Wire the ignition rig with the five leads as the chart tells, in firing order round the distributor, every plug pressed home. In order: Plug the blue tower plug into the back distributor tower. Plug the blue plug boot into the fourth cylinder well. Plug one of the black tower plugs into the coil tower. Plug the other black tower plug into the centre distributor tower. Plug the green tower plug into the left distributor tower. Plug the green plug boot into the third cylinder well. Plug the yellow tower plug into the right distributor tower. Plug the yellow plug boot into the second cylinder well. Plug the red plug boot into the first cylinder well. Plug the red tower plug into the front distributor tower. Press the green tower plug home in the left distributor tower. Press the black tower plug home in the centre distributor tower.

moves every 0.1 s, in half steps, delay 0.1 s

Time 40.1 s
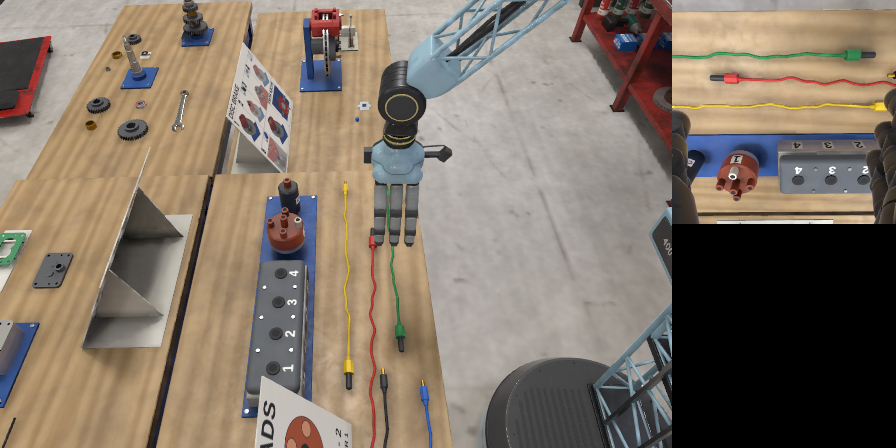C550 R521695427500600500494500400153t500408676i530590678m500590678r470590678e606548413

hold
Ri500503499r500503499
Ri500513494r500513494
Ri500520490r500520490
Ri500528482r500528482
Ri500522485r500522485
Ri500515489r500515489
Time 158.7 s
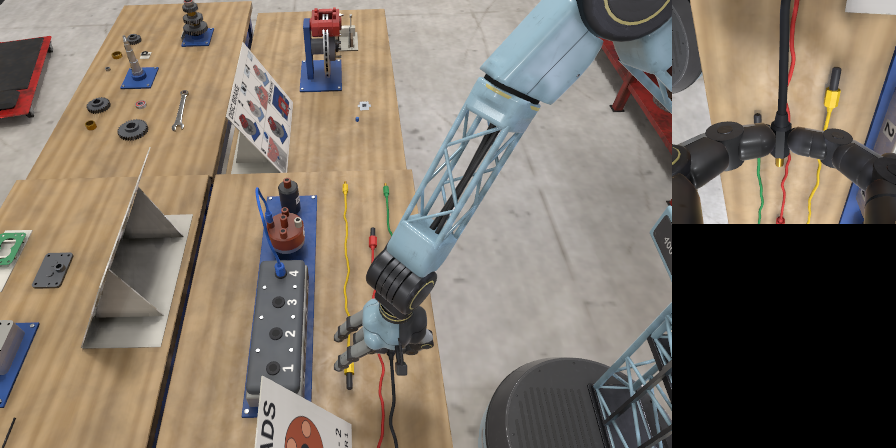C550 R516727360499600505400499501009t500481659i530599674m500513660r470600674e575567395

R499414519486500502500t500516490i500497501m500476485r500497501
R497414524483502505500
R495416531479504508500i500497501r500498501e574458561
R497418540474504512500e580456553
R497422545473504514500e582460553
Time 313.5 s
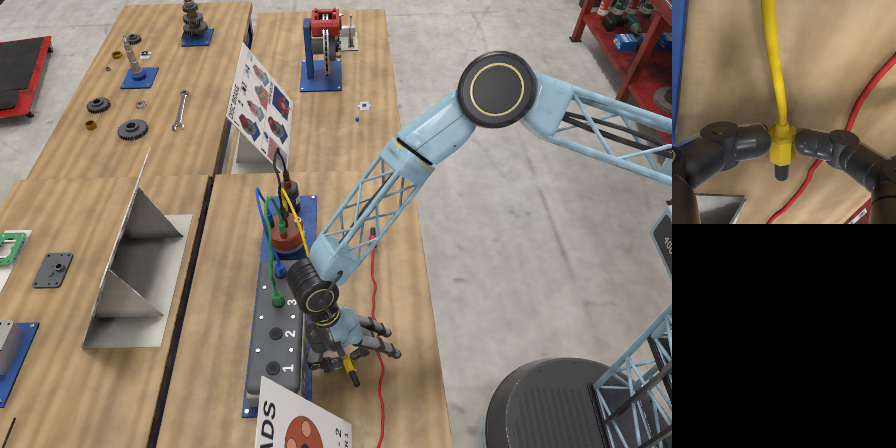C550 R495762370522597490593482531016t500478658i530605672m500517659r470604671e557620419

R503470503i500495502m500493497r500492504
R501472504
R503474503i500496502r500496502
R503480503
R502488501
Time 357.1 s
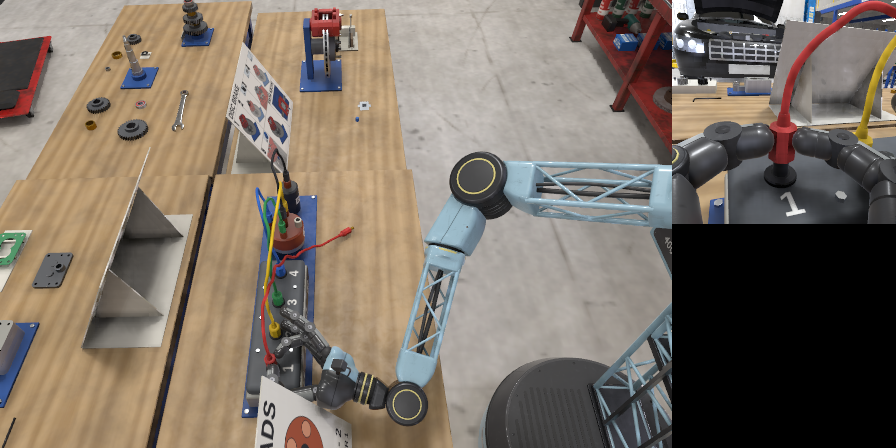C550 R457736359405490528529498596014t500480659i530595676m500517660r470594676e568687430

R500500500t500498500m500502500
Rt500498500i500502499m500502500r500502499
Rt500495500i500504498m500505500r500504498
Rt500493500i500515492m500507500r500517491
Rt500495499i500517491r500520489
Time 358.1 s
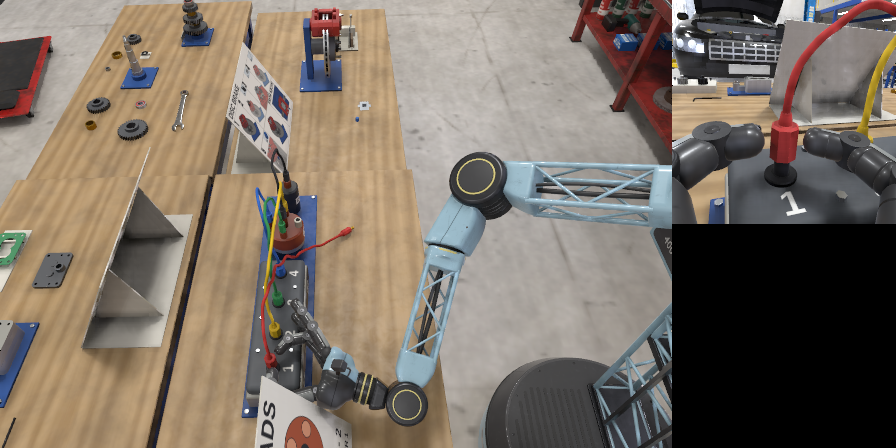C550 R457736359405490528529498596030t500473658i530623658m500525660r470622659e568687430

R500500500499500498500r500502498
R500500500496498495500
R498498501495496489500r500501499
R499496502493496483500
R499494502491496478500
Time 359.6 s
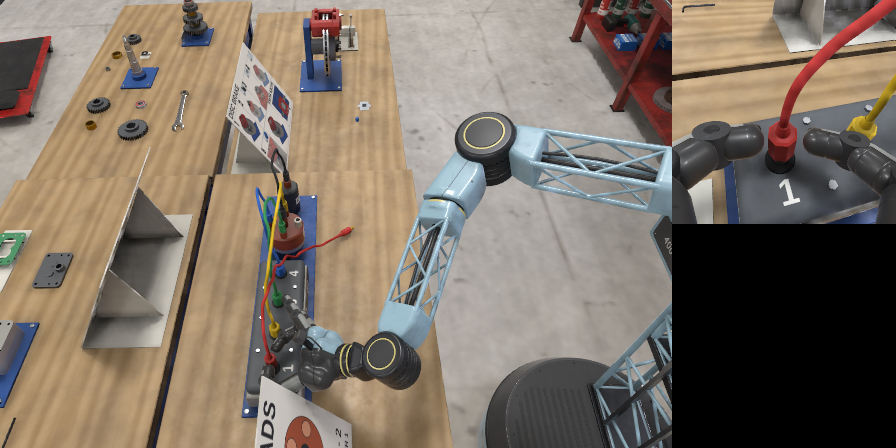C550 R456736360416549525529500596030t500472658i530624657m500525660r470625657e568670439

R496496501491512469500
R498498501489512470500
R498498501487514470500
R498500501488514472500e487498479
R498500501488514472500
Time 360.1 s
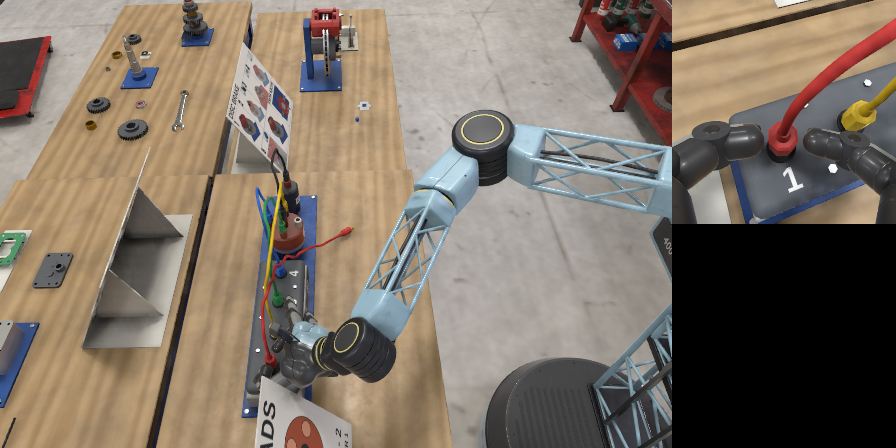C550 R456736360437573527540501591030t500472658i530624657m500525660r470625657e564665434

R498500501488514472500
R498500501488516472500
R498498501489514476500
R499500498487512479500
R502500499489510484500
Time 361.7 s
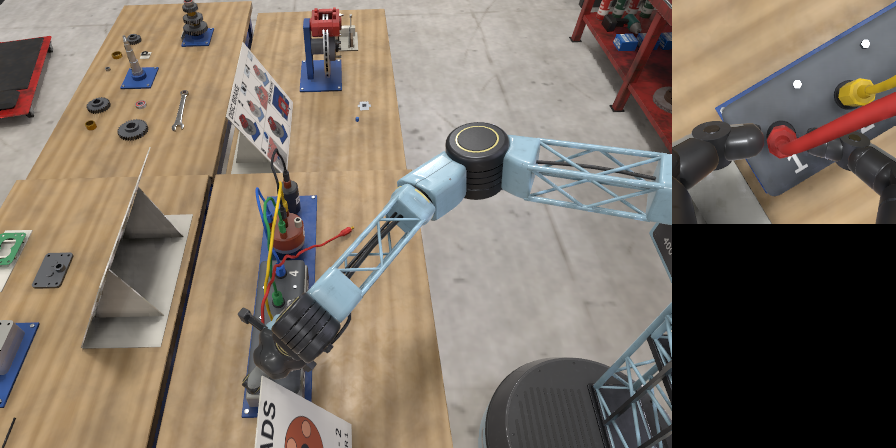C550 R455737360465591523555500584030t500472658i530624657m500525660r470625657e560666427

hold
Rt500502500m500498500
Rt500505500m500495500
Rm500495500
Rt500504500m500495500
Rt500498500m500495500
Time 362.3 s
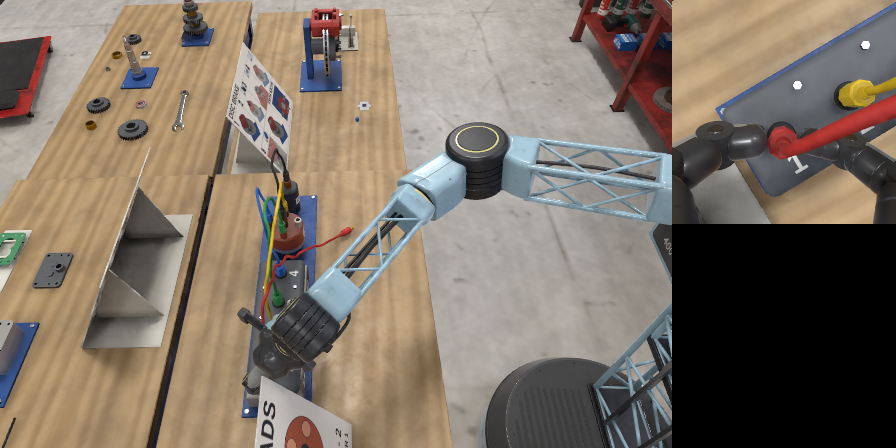C550 R455737360465591523555500584023t500476658i530624657m500521660r470625657e560666427

Rt500501499m500495498r500499501
Rt500507496i500497502m500486492r500494505
Rt500515492i500493506m500478485r500493506
Rt500516491i500492506m500475484r500493506
Rt500517492i500492506m500475485r500492506
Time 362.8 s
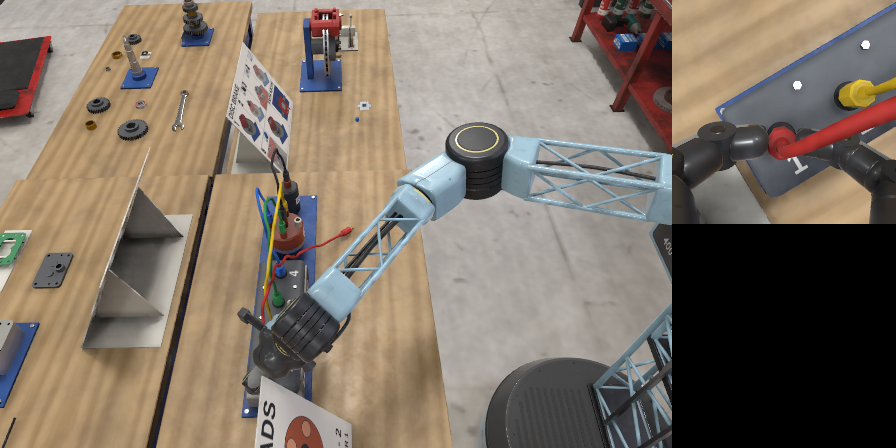C550 R455737360465591523555500584017t500477657i530620661m500517659r470620661e560666427

Ri500492506r500492506
Ri500492505r500492506
Ri500492505m500474484r500492505
Ri500492505r500492505
Ri500492505r500492505
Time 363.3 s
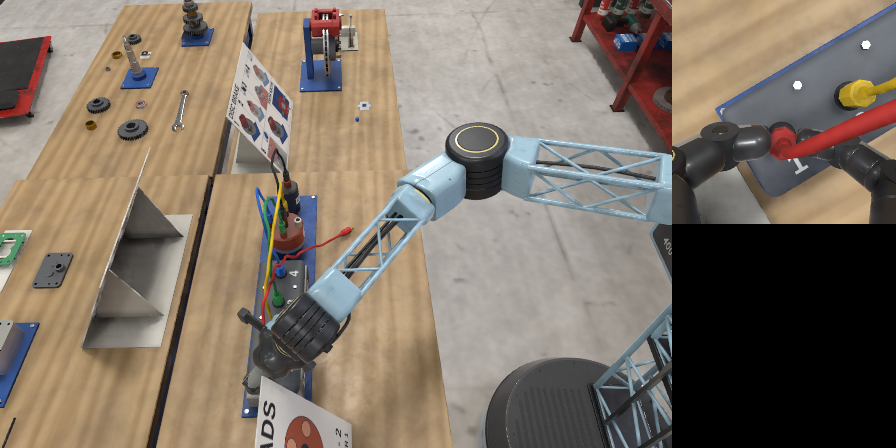C550 R455737360465591523555500584017t500478657i530608669m500518659r470610669e560666427

R502500499i500492505r500492504
R502502499i500493504r500494503
R501504502
R501508502r500496502
R500512500
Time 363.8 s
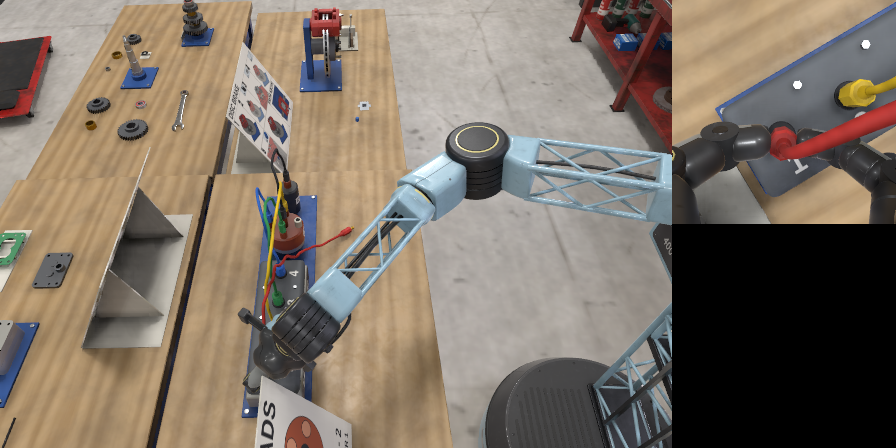C550 R455737360464590523555500584017t500479657i530598675m500518659r470599674e560666427

R500514500
R500516500
R500518500
R501520502
R501522502
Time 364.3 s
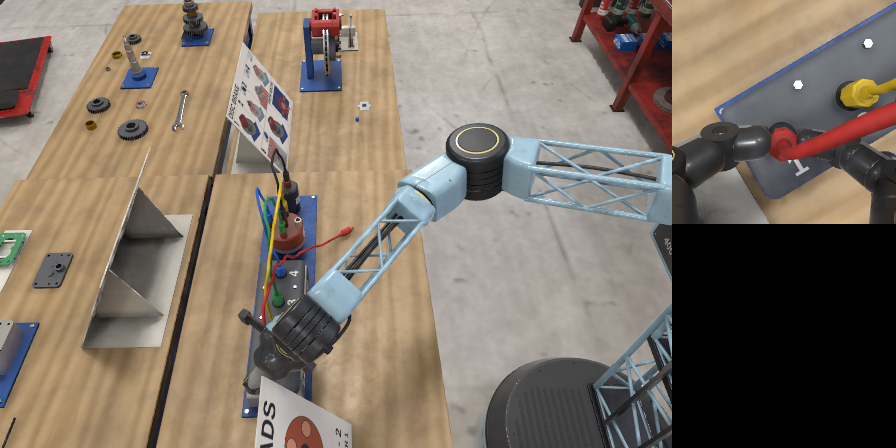C550 R455738360464590523555500584017t500479656i530598675m500518659r470596676e560666427

R500524500
R500526500
hold
hold
R502514499
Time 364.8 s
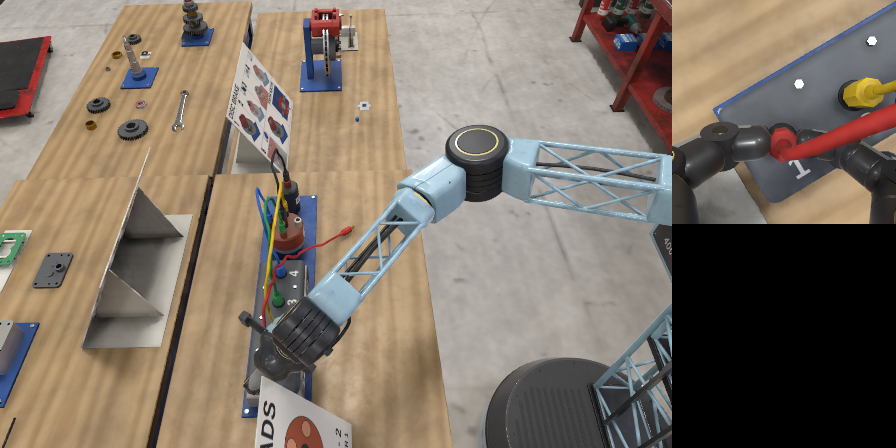C550 R455740360464590523555500584017t500478656i530598675m500518659r470596676e560667426

hold
hold
R502516499
R502518499
R502520499
R502520499
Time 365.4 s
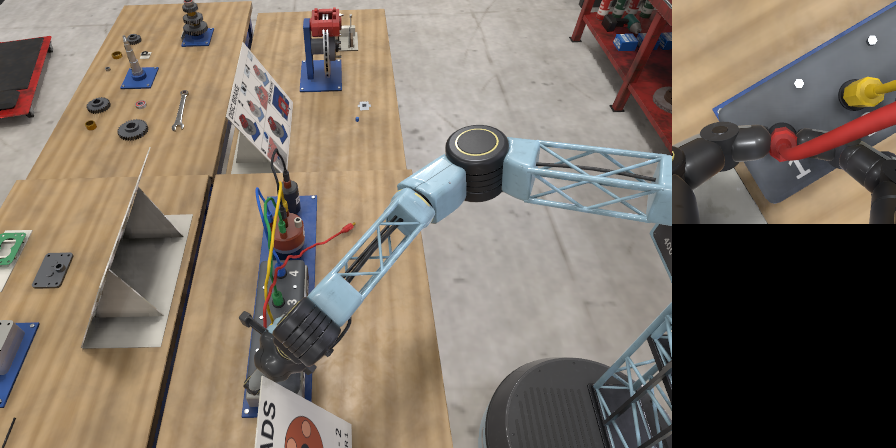C550 R455740360464590523555500584017t500478656i530598675m500518659r470596676e560667426

R502522499
R502522499
R502522499
R502522499
R502522499
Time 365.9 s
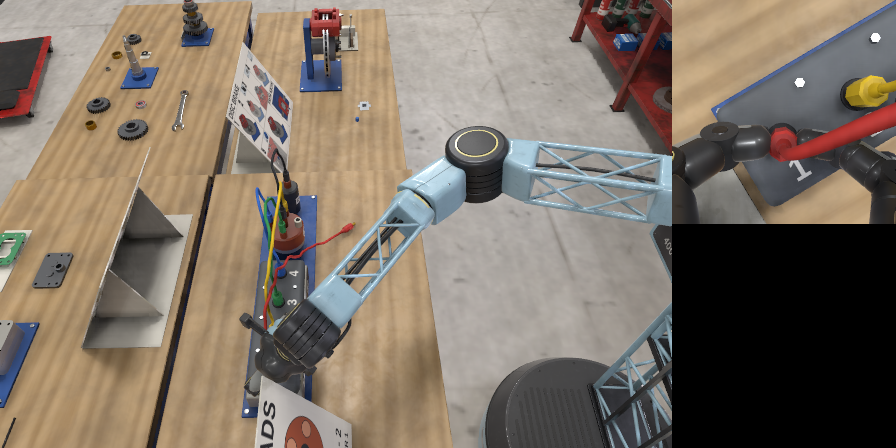C550 R455742360464590523555500584017t500478656i530598675m500518659r470596676e560668426

R502522499
R502524499
hold
R502526499
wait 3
R504526499
R504528499
hold
hold
R504526499
R504522499
R504516499
R504512499
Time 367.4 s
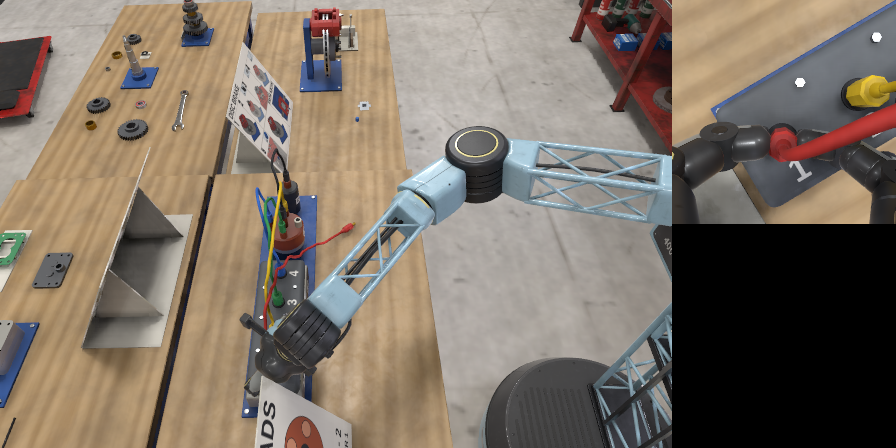C550 R455742360464590523555500584017t500478656i530598675m500518658r470596676e560668426

R504508499
R504504499
R504500499
R502500499e502506501
R502498499
hold
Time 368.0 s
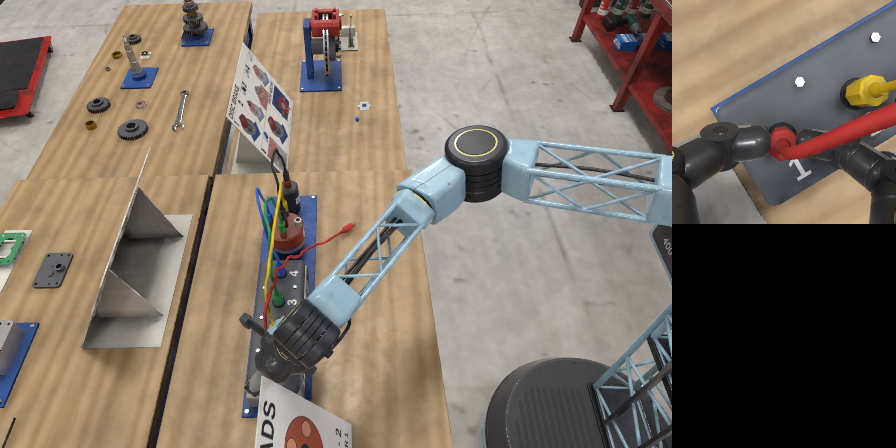C550 R455742360465591523555500584017t500478656i530598675m500518659r470596676e560667426

hold
Rt500512494m500479489r500499500
Rt500504498m500492497
R500500500t500499500m500499500r500501500
Rm500501500r500501500
Rt500499500
Rm500500499
Rt500497499m500502499
Rt500496499m500503499
Rt500496500m500504500
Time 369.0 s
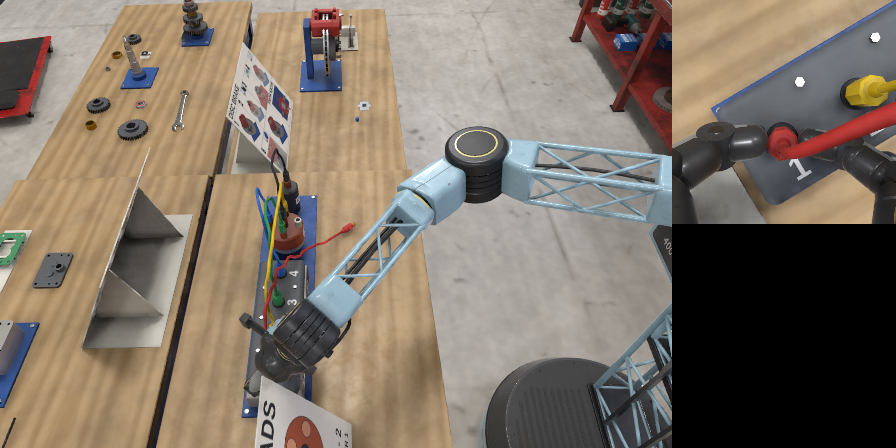C550 R455741360465591523555500584023t500475657i530598675m500521659r470596676e560668426

Rt500498500i500506497r500506497
Rt500500501i500515491r500516491
Ri500520487m500501501r500517490
R502498499t500501501i500518487r500516490
R504488499500498500500i500513490r500513490
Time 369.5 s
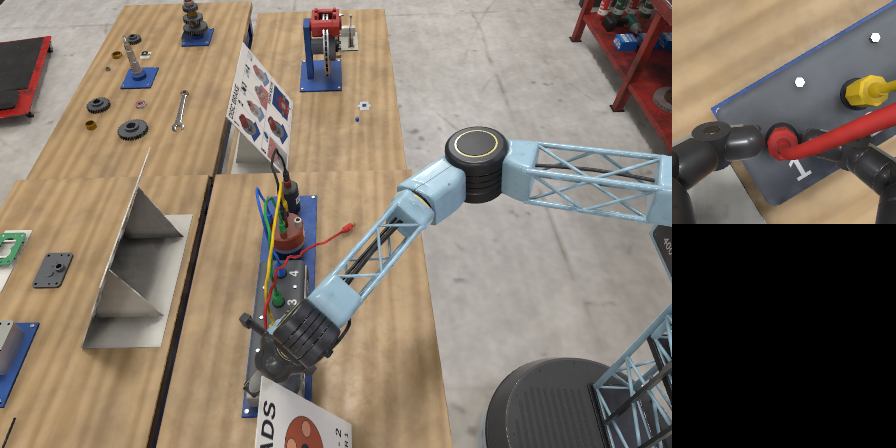C550 R455741360465591523555500584028t500473657i530613666m500524660r470611668e560668426

R508476498500496500500i500508493r500511491
R515464500500490500500
R525456505501484502500r500504496
R539454520501478502500i500502499r500502498e532480557
R553456530500476500500
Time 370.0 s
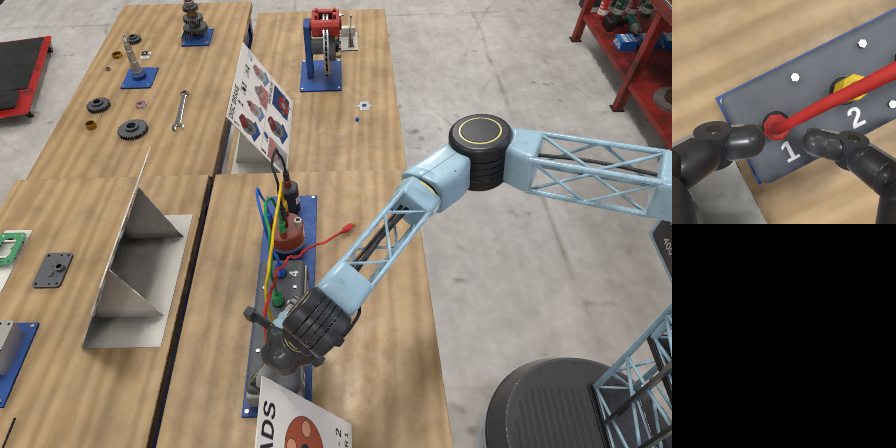C550 R459734360462590521547500588028t500473657i530624657m500524660r470623658e562664431

R558458539499478498500
R561462543498482494500e548484571
R559468545496486493500
R559476551495488491500
R555484559497486488500
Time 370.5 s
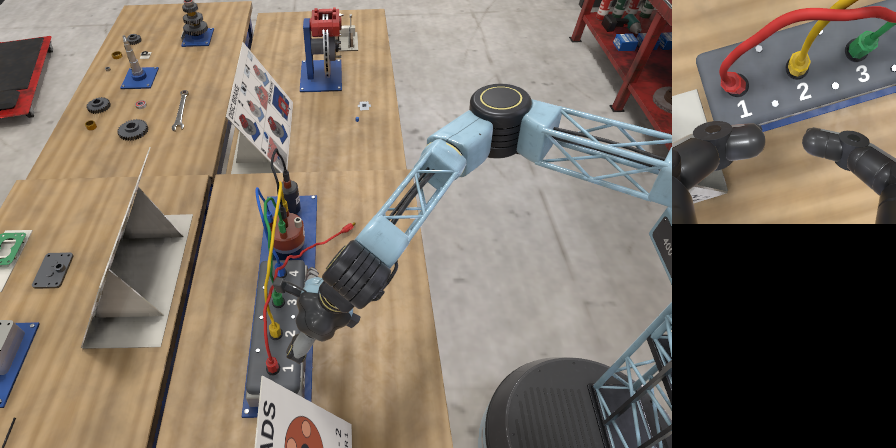C550 R474724371461591513532500595028t500473657i530625657m500525660r470624657e574659449

R552494564499486488500e557496558
R547500565499486488500
R541502569499486488500
R538502572499486488500e553496545
R536502573500486487500
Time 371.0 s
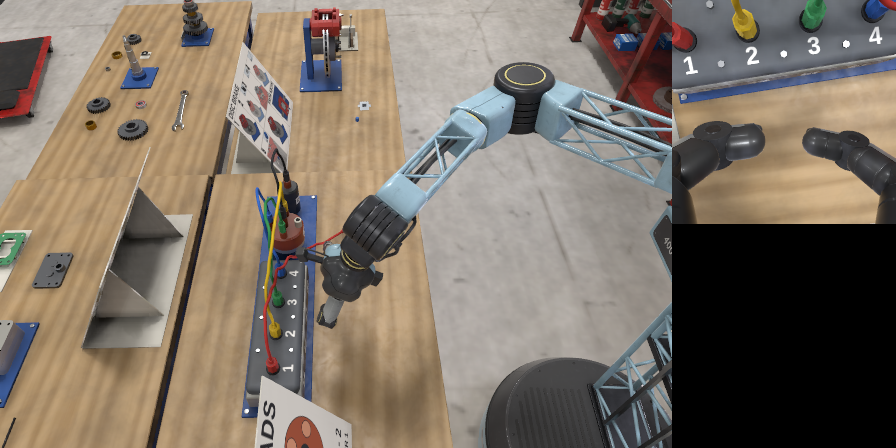C550 R487723387468594507519499598028t500473657i530625657m500525660r470624657e588657464

R534504573500486487500
R533506576501486489500e548496534
R531504576501484489500
R527502576502482487500e541494527
R523502577504480486500
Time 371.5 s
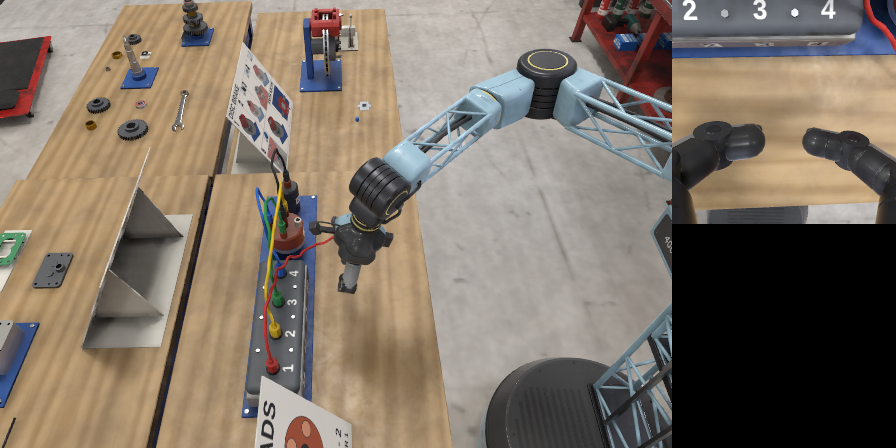C550 R495724407476597504505497600028t500473657i530625657m500525660r470624657e601656474

R523508577504480484500
R523514579504478484500e528492517
R521520577504476484500
R520524573506474484500
R518522574506474486500e512496507
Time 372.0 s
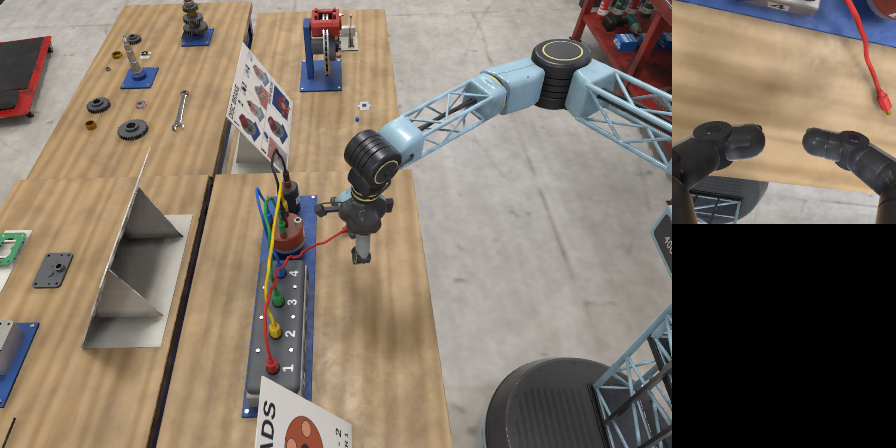C550 R501727427489599503484495599028t500473657i530625657m500525660r470624657e610654479

R515522571506474486500
R510526570508476485500
R507524560509478487500
R506518548507480489500
R507514538506484492500e500500500
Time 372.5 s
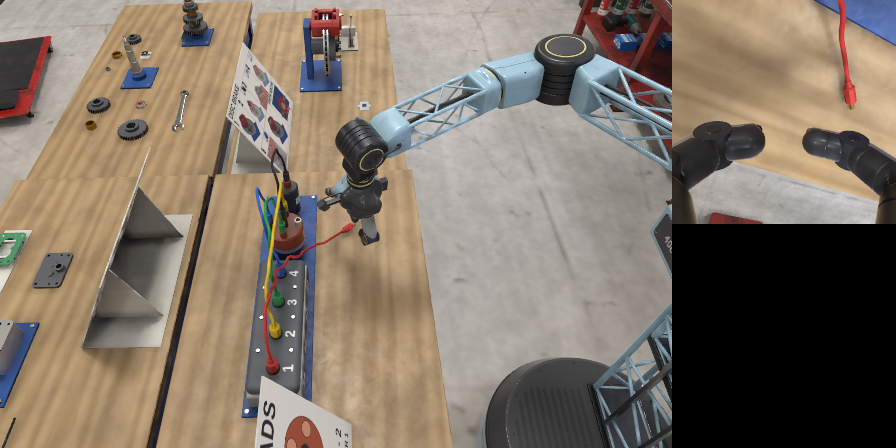C550 R504734445500600508460493591028t500473657i530625657m500525660r470624657e611651480

R504510526505490494500
R501506512503496497500
R499500502502498499500
hold
R500500500
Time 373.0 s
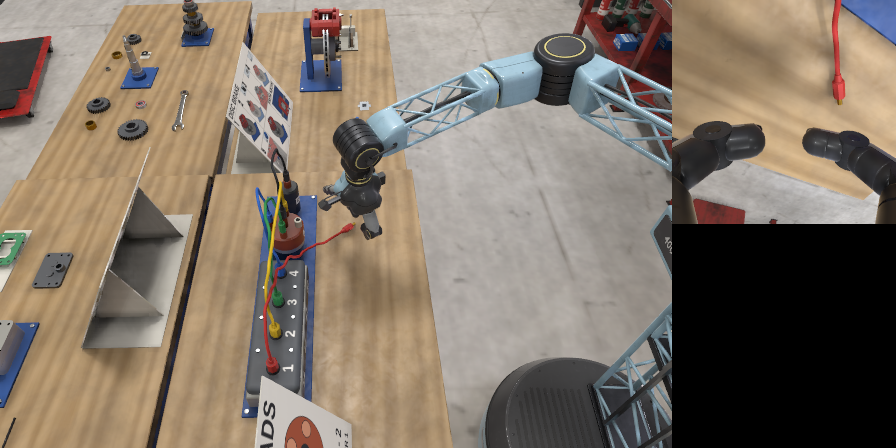C550 R505735449502599511455492589028t500473657i530625657m500525660r470624657e611652480

R501500502t500502500m500498500
R498502509502498501500t500501500m500498499
R496506516504494501500t500504499i500497503m500493497r500496504
R493512525505490503500t500500501i500499500m500499500r500501500
R489516534507488504500t500503499i500498501m500495499r500497502
R488522543508484506500t500500501i500502498m500502502r500501499
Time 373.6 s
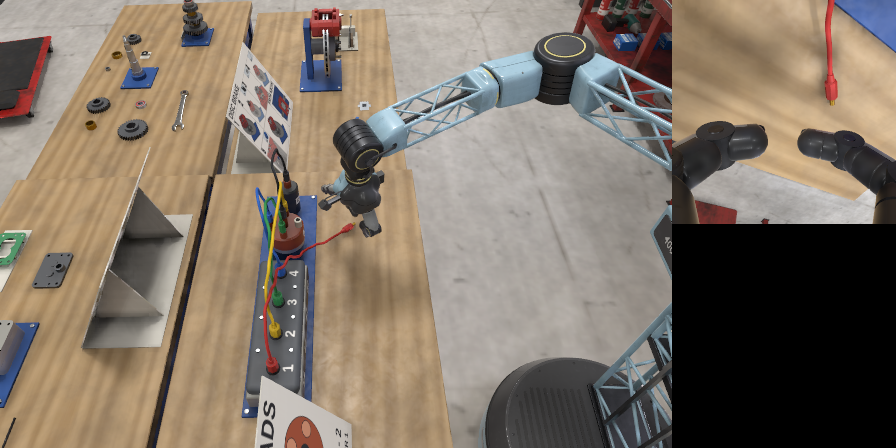C550 R504736452501599513452489587022t500476657i530623659m500520658r470623658e611651480

R485530548510482505500m500502501r500503497e509514503
R485540548510482505500r500505496
R483546542508484506500r500505496
R482548537508486506500r500503497
R482548532508488506500r500501499
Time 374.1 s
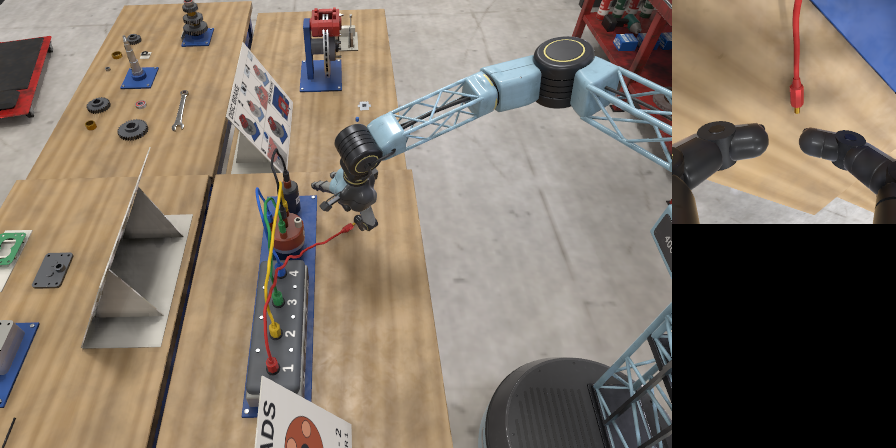C550 R500745464495598520440481578023t500476658i530625656m500522660r470624658e613654481

R485546525506490507500r500501499e502528499
R489542518504492505500
R495534510503496503500
R493522506503496503500
R497514503
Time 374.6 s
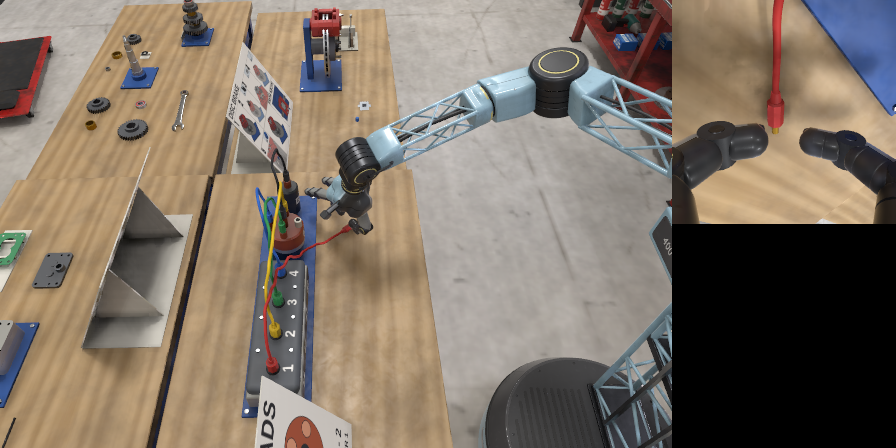C550 R496756470489597523435476572024t500476658i530625657m500522660r470623659e612660480

hold
hold
hold
R500504500
R498508501
R498514501499500502500
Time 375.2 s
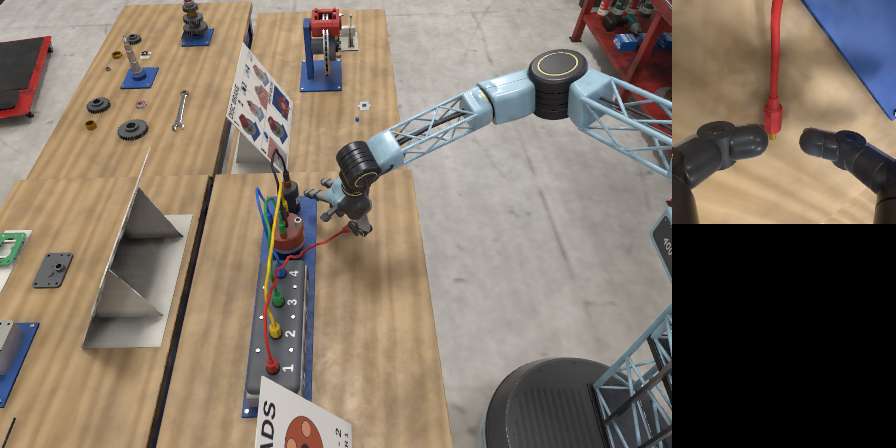C550 R496758470488596524434474571024t500476658i530625657m500522660r470623659e612661480

R498518499
R500524500
R499526498
R499526498e501520496
R500520500
